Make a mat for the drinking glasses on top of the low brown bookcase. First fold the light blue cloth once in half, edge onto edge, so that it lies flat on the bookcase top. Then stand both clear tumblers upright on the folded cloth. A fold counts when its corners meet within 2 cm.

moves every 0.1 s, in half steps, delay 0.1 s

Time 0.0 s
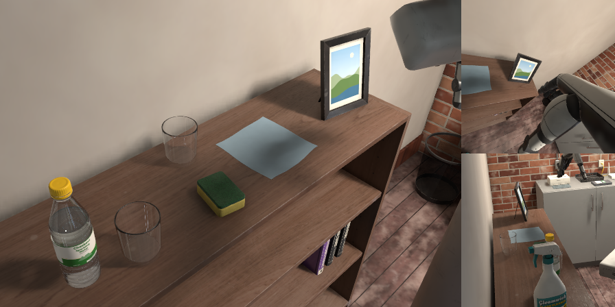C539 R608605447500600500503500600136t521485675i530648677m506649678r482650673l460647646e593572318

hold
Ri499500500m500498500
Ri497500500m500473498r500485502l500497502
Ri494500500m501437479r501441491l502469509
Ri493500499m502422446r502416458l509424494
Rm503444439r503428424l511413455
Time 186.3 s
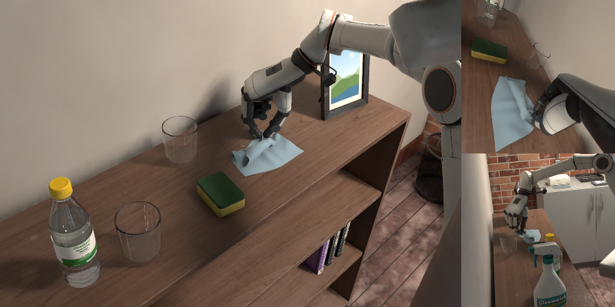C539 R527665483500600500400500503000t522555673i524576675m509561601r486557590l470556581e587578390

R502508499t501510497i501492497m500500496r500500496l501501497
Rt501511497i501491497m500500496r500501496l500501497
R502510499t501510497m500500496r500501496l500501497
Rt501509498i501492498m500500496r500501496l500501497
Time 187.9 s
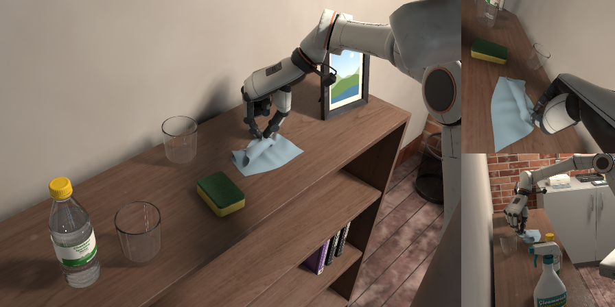C539 R527665483500600500400500503000t522555674i524576676m509564589r486561579l469559572e587578390

R503490497i502488496
R506484498501504502500t501514496
R507480499501510502500
R506482500500518500500i502487495
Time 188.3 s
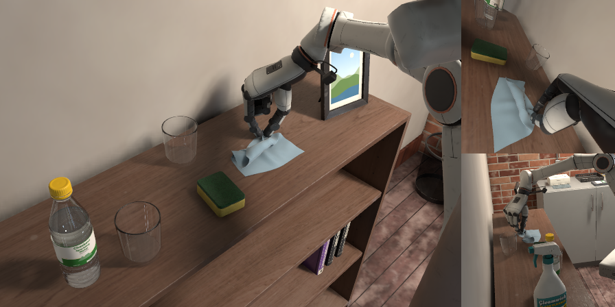C539 R528663483500600500400500505000t522556675i523576676m509564589r486561579l469559572e588577388

R507480502500524500500t502515495i503486495
R508478501500528500500
R511480501500530500500
R510484499503532500500
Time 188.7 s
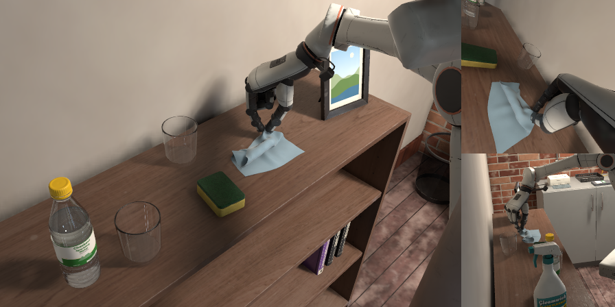C539 R529660483500600499402500521000t522556675i524577677m509564589r486561579l469559572e589574384

R510486499503528500500i501485494
R509486498502524499500
R506492498502518499500
R503494497503510500500
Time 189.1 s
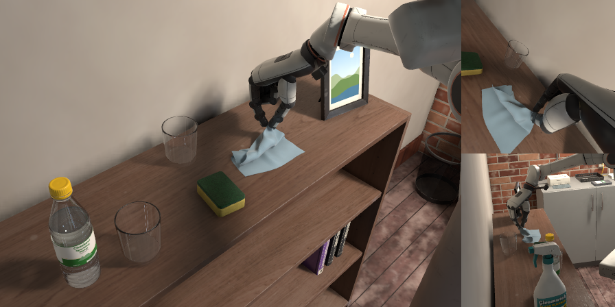C539 R531657484500600500410500543000t521556675i523576677m509564589r486561579l469559572e591571376

R503496497500504500500
hold
hold
hold
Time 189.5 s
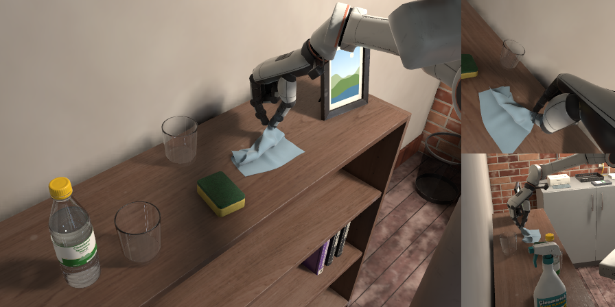C539 R531657484500600500411500546000t521556675i523576677m509564589r486561579l469559572e591571376

hold
hold
hold
hold
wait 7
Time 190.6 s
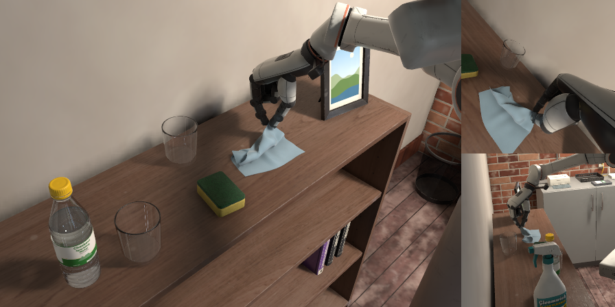C539 R531657484500600500411500546000t521556675i523576677m509564589r486561579l469559572e591571376

hold
hold
hold
hold
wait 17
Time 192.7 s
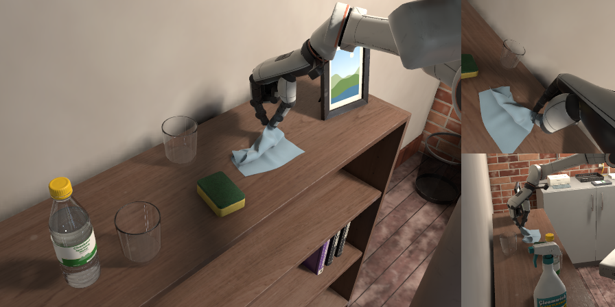C539 R531657484500600500411500546000t521556675i523577677m509564589r486561579l469559572e591571376

hold
hold
hold
hold
hold
Rt502515495
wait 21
R501496502501504502500
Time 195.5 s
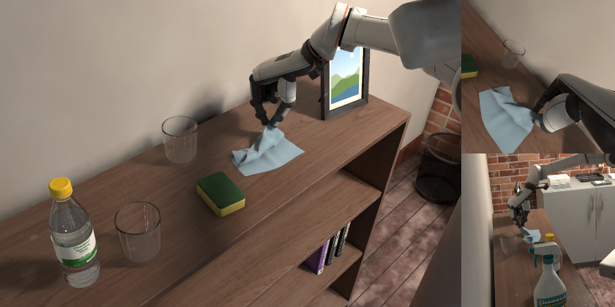C539 R531657484500600500411500546000t521556675i523577677m509564589r486561579l469559572e591571376

R498494504501510502500
R495490510500514500500
R493488514502516499500
R492496515502518499500
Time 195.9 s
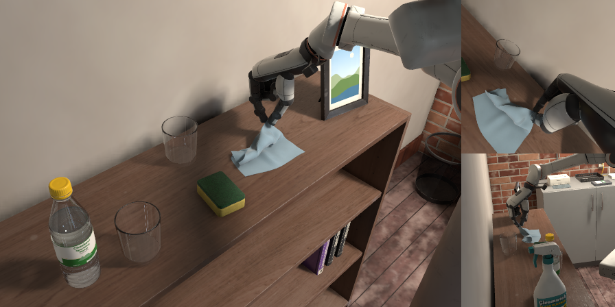C539 R530655486500600500416500555000t521556675i523577677m509564589r486561579l469559572e590571376

R495506515503516500500
R496512514501514502500
R498516507501512502500
R501516502500510500500
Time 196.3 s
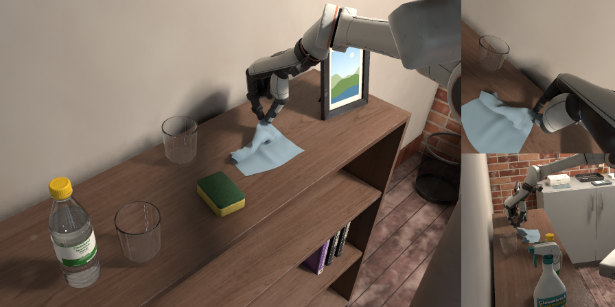C539 R528658489500600500423500564000t521556675i523577677m509564589r486561579l469559572e589571376

R505512496502508499500
hold
R503498497
hold
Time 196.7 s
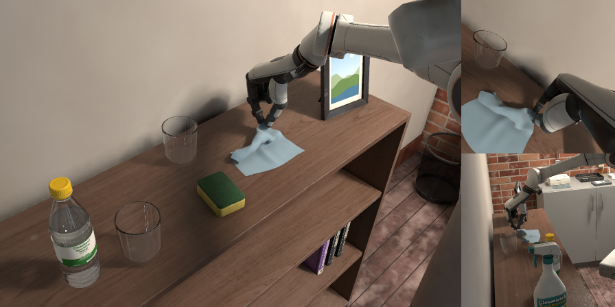C539 R529660489500600501425500566000t521556675i523577677m509564589r486561579l469559572e589571376

hold
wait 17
R503498500498506501500
R504498505498510501500
R507498508500516500500
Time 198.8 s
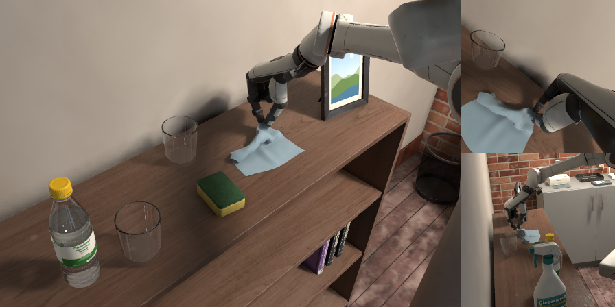C539 R529660490500600500428500569000t521556675i523577677m509564589r486561579l469559572e589571376

R508498512500522500500
R509500513501526502500
R509500511501524502500
R508500506502520499500
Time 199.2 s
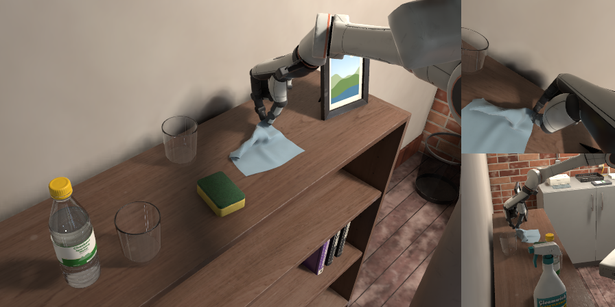C539 R531660493499600499441500581000t521556675i523577677m509564589r486561579l469559572e589571375

R505500503502514499500
R503500500
hold
hold
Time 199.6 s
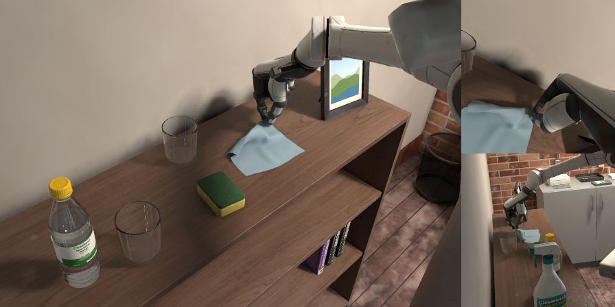C539 R531661494500600500446500584000t521556675i523577677m509564589r486561579l469559572e589571375

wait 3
R508494493
R512490487
R515486481
R520484477
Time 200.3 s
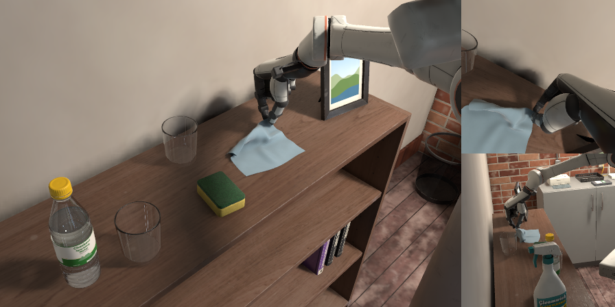C539 R533659492500600500446500584000t521556675i523577677m509564589r486561579l469559572e590570372

R523484472
R523490469499500498500
R523494469
R523498472
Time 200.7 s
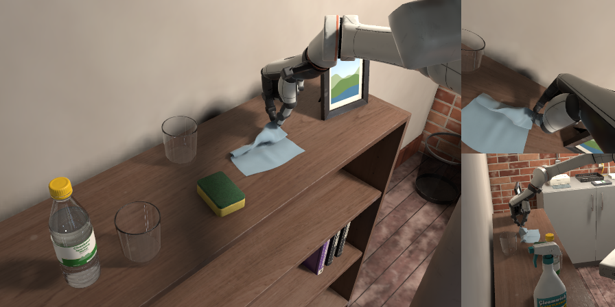C539 R537657486500600500447500584000t521556675i523577677m509564589r486561579l469559572e593568365

R522504473
R520508474
R518510479
R515510481
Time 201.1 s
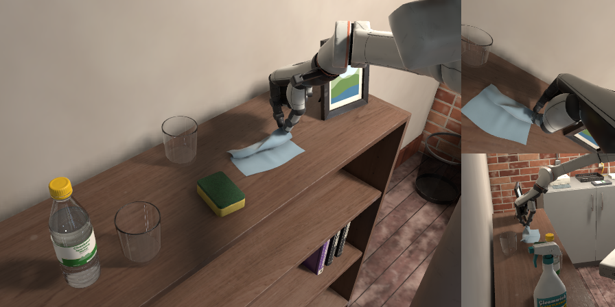C539 R541658481500600500447500584000t521556675i523577677m509564589r486561579l469559572e595567360

R511510485
R509508489
R505506493
hold
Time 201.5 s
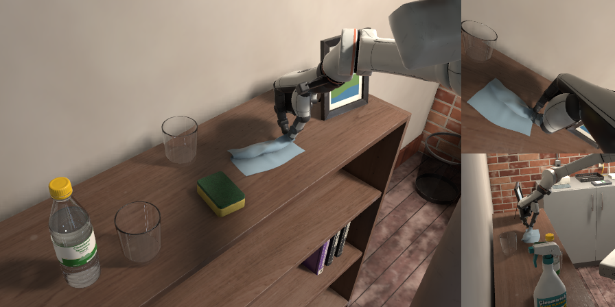C539 R543661478500600500447500584000t521556675i523577677m509564589r486561579l469559572e596567358

R502498499
hold
hold
hold
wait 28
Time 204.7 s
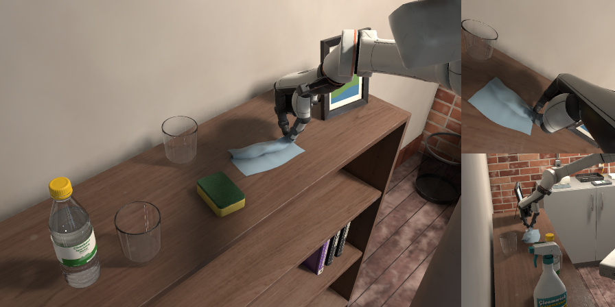C539 R543661478500600500446500584000t521556675i523577677m509564589r486561579l469559572e596567358

hold
hold
hold
hold
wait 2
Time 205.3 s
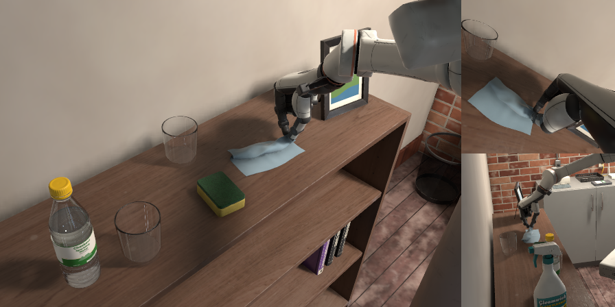C539 R543661478500600500446500584000t521556675i523577677m509564589r486561579l469559572e596567358

hold
hold
hold
hold
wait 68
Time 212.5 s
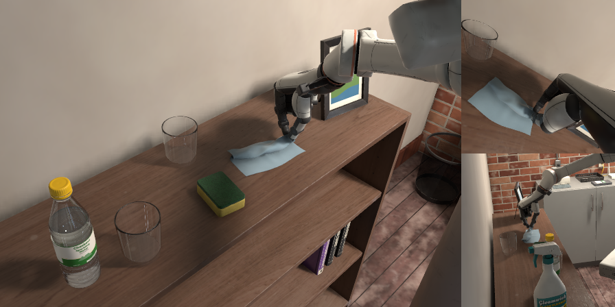C539 R543661478500600500446500584000t521556675i523577677m509564589r486561579l469559572e596567358

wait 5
R498490501
R495482507
R491476514
R487474519
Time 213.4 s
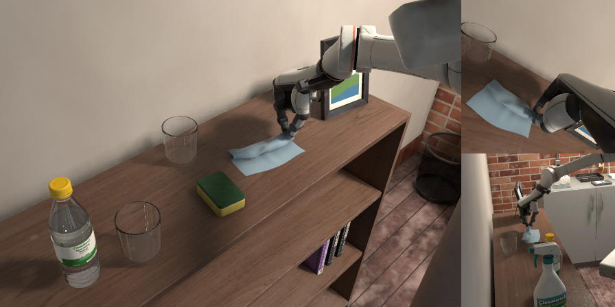C539 R542658480500600500446500584000t521556675i523577677m509564589r486561579l469559572e595567360

R483478526
R479486531
R479496534501500502500
R479502534
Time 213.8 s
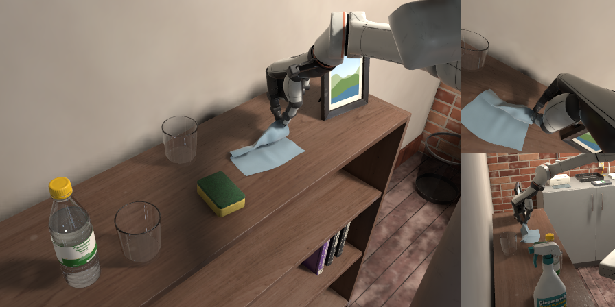C539 R538655487500600500446501584000t521556675i523577677m509564589r486561579l469559572e593568366

R481508530
R484514527
R487518525
R489516521
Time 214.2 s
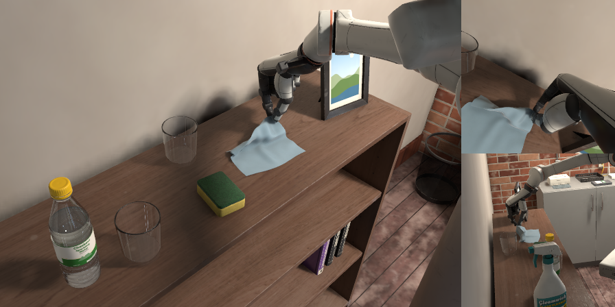C539 R534658493500600499446501584000t521556675i523577677m509564589r486561579l469559572e590570374

R492514518
R495510512
R500504506
hold
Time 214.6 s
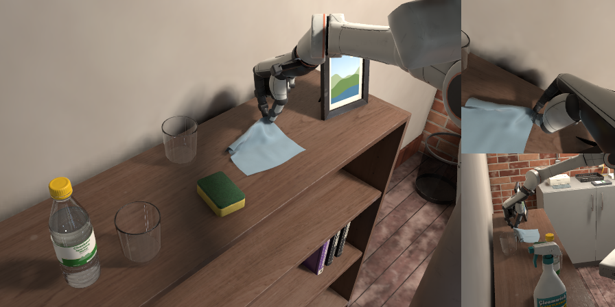C539 R532661496500600500446500584000t521556675i523577677m509564589r486561579l469559572e588572377

hold
hold
hold
hold
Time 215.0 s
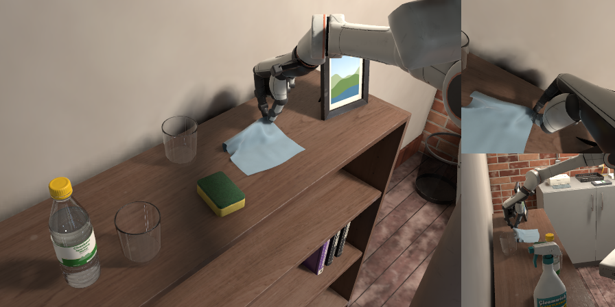C539 R532661497500600500446500584000t521556675i523576677m509564589r486561579l469559572e588572377

hold
hold
hold
hold
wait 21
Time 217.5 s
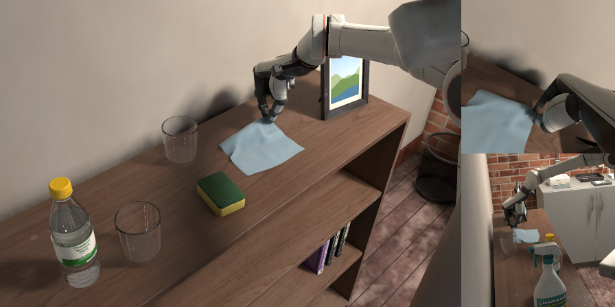C539 R532661497500600500446500584000t521556675i523576677m509564589r486561579l469559572e588572377

hold
hold
hold
hold
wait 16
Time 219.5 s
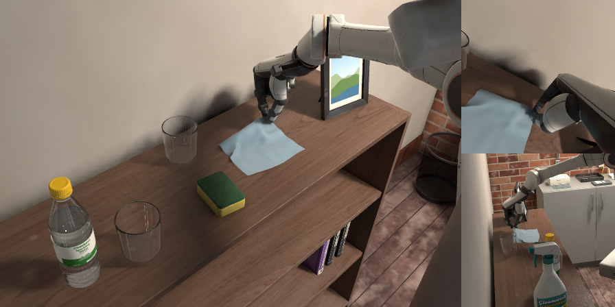C539 R532661497500600500446500584000t521556675i523576677m509564589r486561579l469559572e588572377

hold
hold
hold
hold
hold
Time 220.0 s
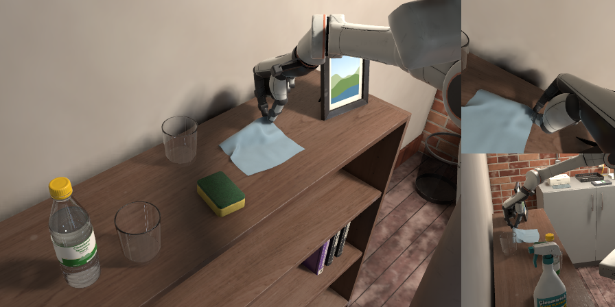C539 R532661497500600500446500584000t521556675i523576677m509564589r486561579l469559572e588572377

hold
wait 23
R506498492503500500500
R509498486505500503500
R513494478508500506500
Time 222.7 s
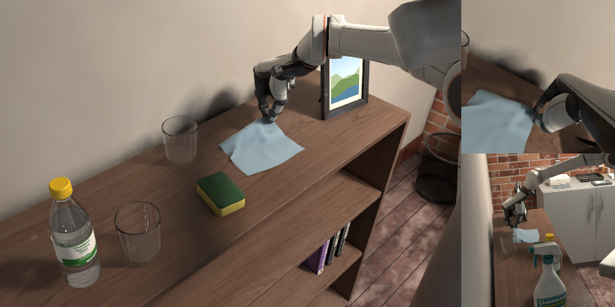C539 R532661496500600501446499584000t521556675i523576677m509564589r486561579l469559572e589571376

R517494474510500505500
R520496472510500505500
R522498473508500506500
R520498474507500505500
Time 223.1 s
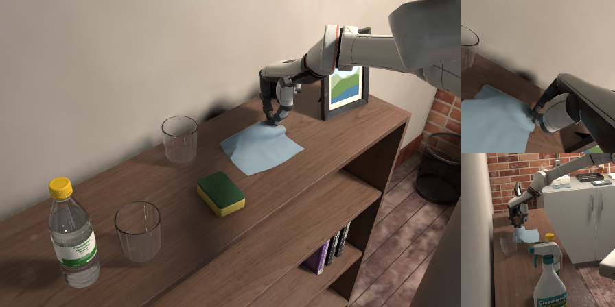C539 R536660491495600509447490584000t521556675i523576677m509564589r486561579l469559572e593568366

R519500476505500503500
R516500478504500505500
R512500484503500503500
R508500491
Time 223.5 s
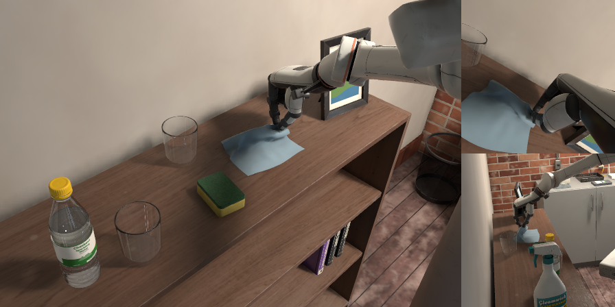C539 R539660486492599513447485584000t521556675i523576677m509564589r486561579l469559572e595567360

hold
hold
R502498499
hold
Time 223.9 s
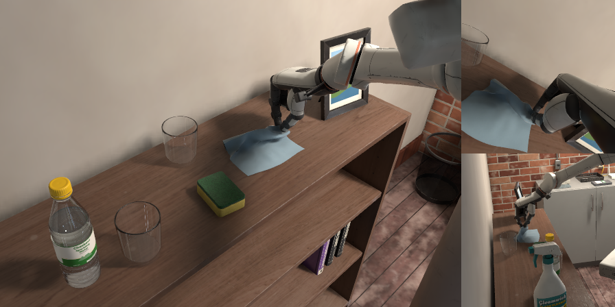C539 R539661486492599513447485584000t521556675i523576677m509564589r486561579l469559572e595567360

hold
hold
hold
hold
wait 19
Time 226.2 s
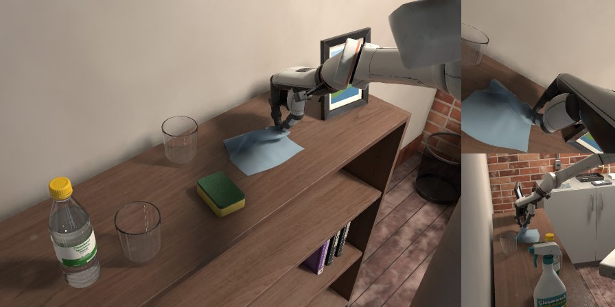C539 R539661486492599513447485584000t521556675i523576677m509564589r486561579l469559572e595567360

hold
hold
hold
hold
hold
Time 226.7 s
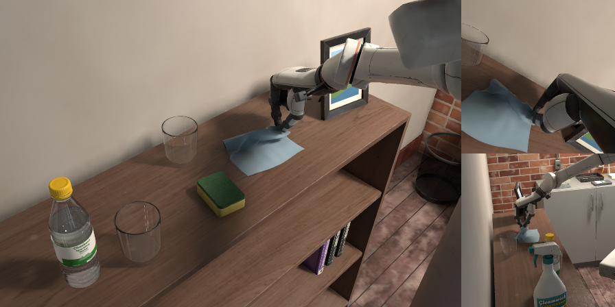C539 R539661486492599513447485584000t521556675i523576677m509564589r486561579l469559572e595567360

hold
hold
hold
hold
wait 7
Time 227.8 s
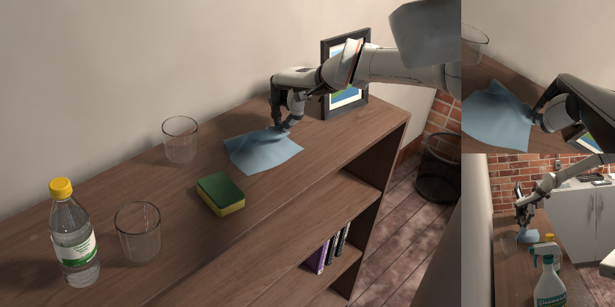C539 R539661486492599513447485584000t521556675i523576677m509564589r486561579l469559572e595567360

hold
hold
hold
hold
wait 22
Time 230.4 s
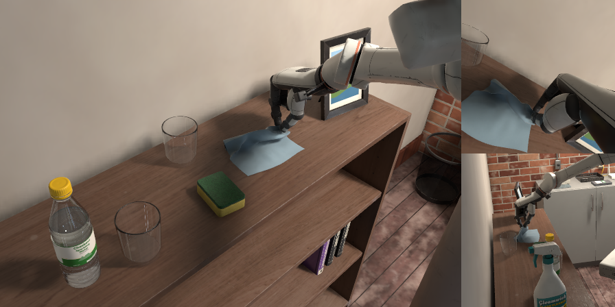C539 R539661486492599513447485584000t521556675i523576677m509564589r486561579l469559572e595567360

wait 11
Rt502513496i502487495m500500501r500500501l500500501
Rt502504498i501496498m500497504r500500504l501499502
Rt501492501i499508501m500499509r500495507l501497508
Rt500488502i498512502m500499514r500496512l501497511
Rt500486502i498514502l501498509
Rt500493501i499507501m500500507
